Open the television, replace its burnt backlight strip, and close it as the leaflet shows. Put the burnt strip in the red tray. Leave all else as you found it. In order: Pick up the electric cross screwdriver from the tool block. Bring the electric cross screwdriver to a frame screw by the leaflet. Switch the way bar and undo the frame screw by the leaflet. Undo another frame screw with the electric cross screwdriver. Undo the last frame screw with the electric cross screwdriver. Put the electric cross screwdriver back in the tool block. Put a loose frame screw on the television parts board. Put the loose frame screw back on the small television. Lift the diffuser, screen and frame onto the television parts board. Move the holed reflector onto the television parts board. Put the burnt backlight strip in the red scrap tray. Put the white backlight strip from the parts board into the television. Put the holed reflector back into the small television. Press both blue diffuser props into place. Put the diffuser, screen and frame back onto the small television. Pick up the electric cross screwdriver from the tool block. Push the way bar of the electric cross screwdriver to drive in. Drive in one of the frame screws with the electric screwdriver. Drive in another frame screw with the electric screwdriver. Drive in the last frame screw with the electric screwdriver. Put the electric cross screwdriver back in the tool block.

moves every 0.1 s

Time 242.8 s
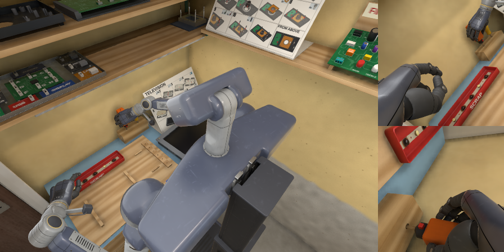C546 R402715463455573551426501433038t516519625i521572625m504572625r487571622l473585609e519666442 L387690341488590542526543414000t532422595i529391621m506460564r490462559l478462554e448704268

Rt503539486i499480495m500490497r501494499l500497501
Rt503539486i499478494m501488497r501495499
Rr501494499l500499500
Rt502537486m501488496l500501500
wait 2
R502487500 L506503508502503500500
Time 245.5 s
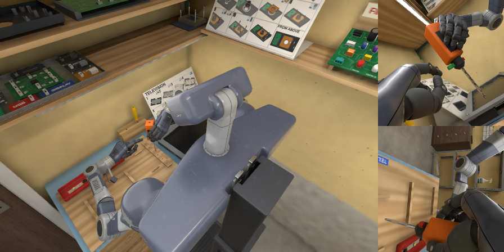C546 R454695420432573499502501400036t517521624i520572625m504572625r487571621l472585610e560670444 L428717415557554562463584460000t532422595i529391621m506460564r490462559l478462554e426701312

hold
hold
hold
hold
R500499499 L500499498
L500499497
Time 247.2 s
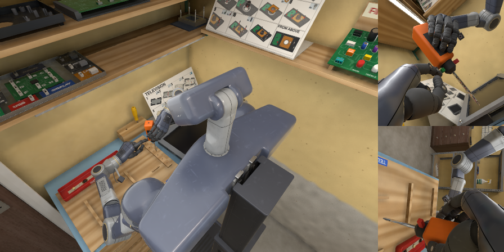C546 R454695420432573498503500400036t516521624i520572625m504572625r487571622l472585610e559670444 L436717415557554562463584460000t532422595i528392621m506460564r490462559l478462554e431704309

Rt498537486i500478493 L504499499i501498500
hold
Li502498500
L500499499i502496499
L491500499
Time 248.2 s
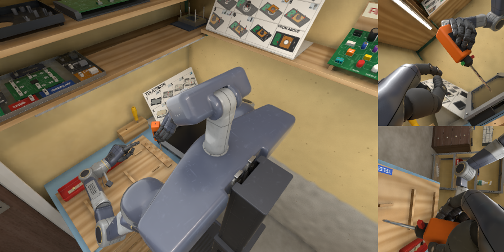C546 R465695418431573499503501400036t514521624i521571625m504572625r487572622l472585610e571672440 L423714406557555561463584460000t532422595i529390621m506460564r490462559l478462554e426701305

R563499489502500501500e556507465 L478484450e499500474
R562501490e553506459 L477484451e498498476
R552503492501500500500e543505460 L475484451e497496478
R539506494e530504466 L475484451e496495480
R522512497e516505478 L474484450e495493481
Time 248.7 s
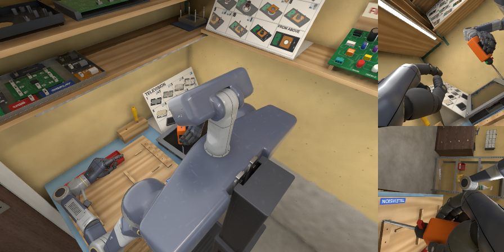C546 R495696414430571501502504400036t514521624i521571625m504572625r487572622l472585610e597676419 L410706379557555562463584460000t532422595i529390621m506460564r490462559l478462554e426701292

R508515499e505506489 L474484450e493490482
R502511499e500504496 L475485451e492489483
Rt501538486i500479494 L477486452e491488484
L480486457e491488486
L483487463e491488489
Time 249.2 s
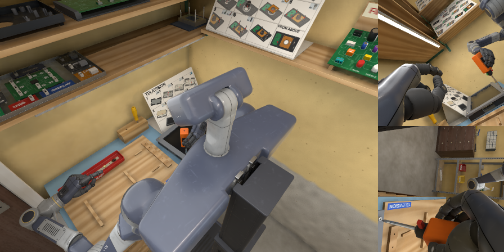C546 R497701414430572501502503400036t514521624i522571625m504572625r487572622l472585610e598677415 L397698354557555562463584460000t532422595i529390621m506460564r490462559l478462554e423696282

L488490473e492490492
L492494482e494491493
L497498491e496494495
hold
Rt502538486r501494498
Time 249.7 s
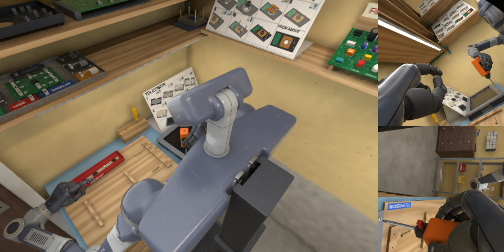C546 R497701413431572501502503400036t514521624i522571625m504572625r487572622l472585610e598677415 L393695345557554561463584460000t532422595i529390621m506460564r490462559l478462554e421692278

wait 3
L501499500
hold
hold
Rt503538486
hold
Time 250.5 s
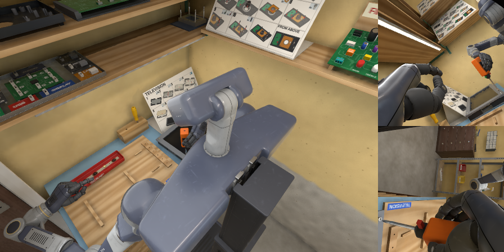C546 R497701413431572501502503400036t515521624i522571625m505572625r488572621l472585610e598677415 L393695346557555561463584460000t532422595i529390621m506460564r490462559l478462554e421692279

hold
R503501500
R505502500
R503503498
R499503497
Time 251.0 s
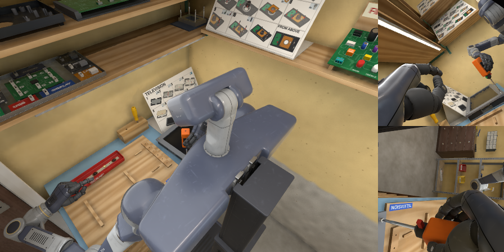C546 R498702413431572501502503400036t516521624i522571625m505572625r488572621l472585610e599678414 L393695346557555561463584460000t532422595i529390621m506460564r490462559l478462554e421692279

R497502498
R497501498
hold
R501500499
hold
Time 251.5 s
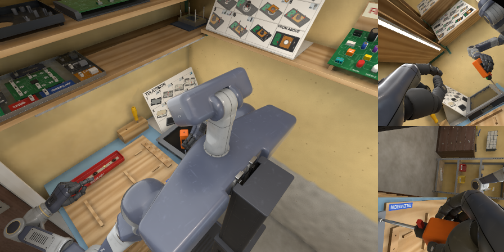C546 R496703413430572501502503400036t515521624i522571625m505572625r488572621l472585610e598679415 L393695346557555561463584460000t532422595i529390621m506460564r490462559l478462554e421692279

hold
hold
R501503499
R500507500
R500507500
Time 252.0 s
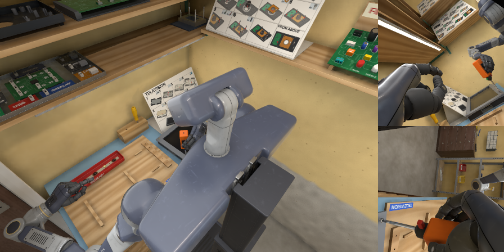C546 R496704413430571501502503400036t513521624i522571625m504572625r488573621l472585610e598679414 L393695345557555561463584460000t532422595i529390621m506460564r490462559l478462554e421692279

R501507500t505538486r500495499 L501500500
R501505501
hold
Rt508538486m500488496
hold
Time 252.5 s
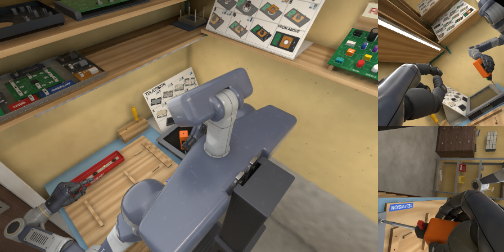C546 R496705412430571501502503400036t513521624i522571625m504572625r488573621l472585610e598680414 L393695346557554561463584460000t532422595i529390621m506460564r490462559l478462554e420692279

hold
hold
hold
hold
hold
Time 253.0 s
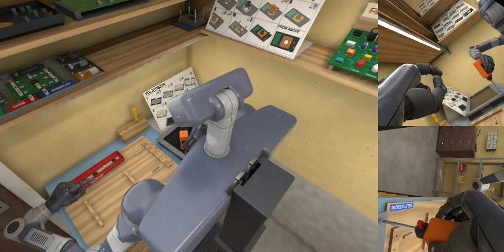C546 R496705413430571501502503400036t514521624i522571625m504572625r488573621l472585610e598680414 L393695346557555561463584460000t532422595i529390621m506460564r490462559l478462554e420692279

hold
Rt508538486i498479494
hold
hold
hold
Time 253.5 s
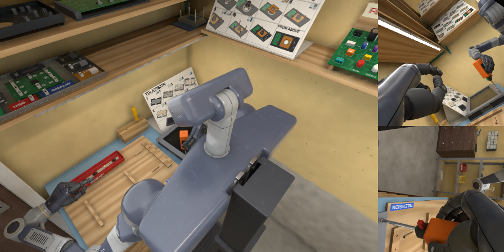C546 R496705413430571501502504400036t514521624i520571625m504572625r487572621l472585610e598680414 L393695346557555561463584460000t532422595i529390621m506460564r490462559l478462554e420692279

R501504500500500500500
hold
hold
R500504500
hold
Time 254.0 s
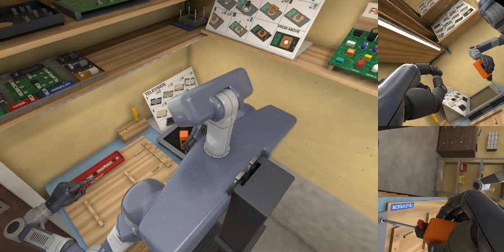C546 R496705413430571501502504400036t514521624i520571625m504572625r487572621l472585610e598680414 L393695346557555561463584460000t532422595i529390621m506460564r490462559l478462554e420692279

hold
R501505501
hold
hold
Rt510539485m500489497
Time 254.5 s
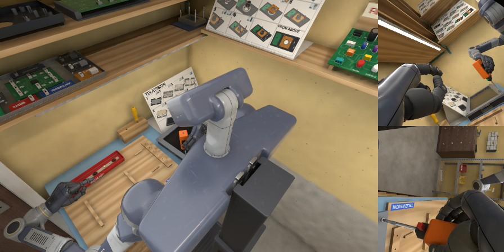C546 R496706413430571500503504400036t511518625i521568624m504570624r488572621l472585610e598680414 L393695346557555561463584460000t532422595i529390621m506460564r490462559l478462554e420692279

Rt513541484i500483495m500491498
R501504499
hold
Rt514543484i499485496m500492499r500496500
hold
hold
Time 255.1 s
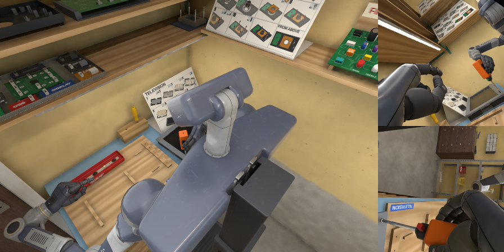C546 R496706413430571499504503400036t511518625i521568624m504570624r488572621l472585610e597680414 L393695346557555561463584460000t532422595i529390621m506460564r490462559l478462554e421692279

R502498501501497499500t515543484
R502493502501491499500
R502492502500490500500
R502493501500491501500i499482495r499495499
R503493500500493501500t509540484i499479494m500489496
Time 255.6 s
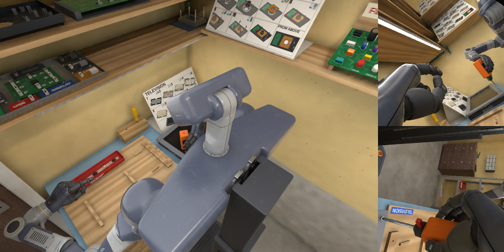C546 R496704414431572488522505403036t520521625i521572626m504572626r487572622l472585610e593678421 L393695346557555561463584460000t532422595i529390621m506460564r490462559l478462554e421692279

R502493500499494500500t506538485r500494498
R502493499499494500500
R501494499499494500500
R501494499499495500500t501537486i498477493r500496499e494493510
R501493499499496500500
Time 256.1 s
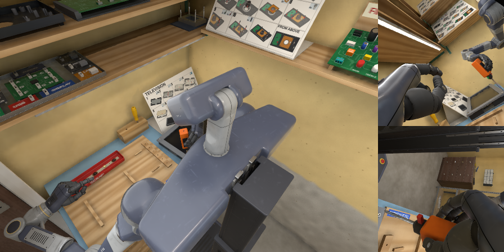C546 R496702414433572480533505406034t525522624i521573626m503570625r487568620l472585610e590675426 L393695346557555561463584460000t532422595i529390621m506460564r490462559l478462554e421692279

R501497501499497500500t496536486i499475492
R501499500499499500500
Rt495536486
R501500500
R501499500t494536486r501498500
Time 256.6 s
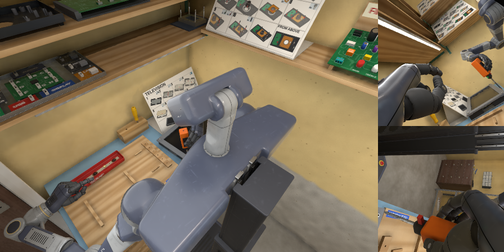C546 R496702414434572478534504406035t523522624i520573626m503571625r487569621l472585610e589675427 L393695346557555561463584460000t532422595i529390621m506460564r490462559l478462554e421692279

R501496499
R500492500501501500500
R492490506501505500500t494536486r501496499
R482490513501512501500
R473491519502522501500e497498503
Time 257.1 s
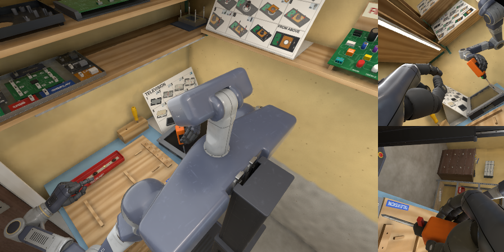C546 R490698418431572489522505403035t518522624i520572625m503572625r487571621l472585610e588674429 L393695346557555561463584460000t532422595i529390621m506460564r490462559l478462554e421692279

R468492522503531502500t496537486i500477493e500500499
R467495522503535502500e502501498
R468497522503537502500e501499500
R467498521504537502500
R466498521504536502500
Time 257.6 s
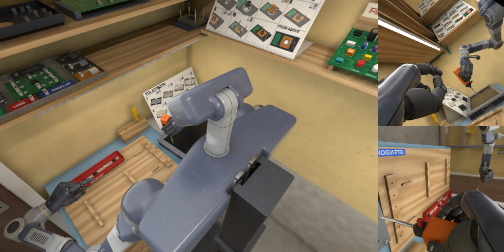C546 R472697433439570538457511410036t516521624i521572625m503572625r488572621l472585610e587673430 L393695346557555561463584460000t532422595i529390621m506460564r490462559l478462554e421692279

R467497520504535502500
R469496518504533503500
R470497517503527503500
R473501517502521503500
R478504515502513502500
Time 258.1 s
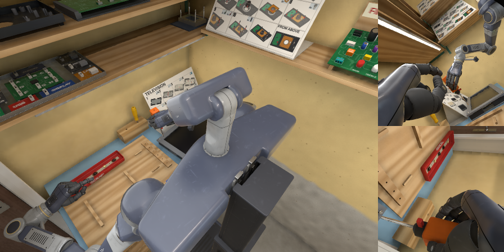C546 R456697445464566566419513443036t516521624i521572625m503572625r488572622l472585610e570674439 L392695346557555561463584460000t532422595i529390621m506460564r490462559l478462554e421692279

R484505512
R492504507
hold
Rt498537486m501488496r500494499
hold
